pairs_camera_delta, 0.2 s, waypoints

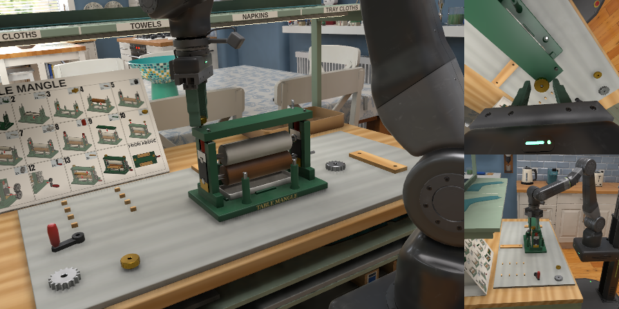R -66 -75 861, 7 95 32, -19 33 -93, 45. Base. Camera 1184, -7 -94 -32

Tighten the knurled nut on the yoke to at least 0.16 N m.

position x=+0 y=+0 z=+0 rotation rx=-0.7 ry=-8.9 rz=-3.1 | base forward=+0 left=+0 turn_left=+0.0
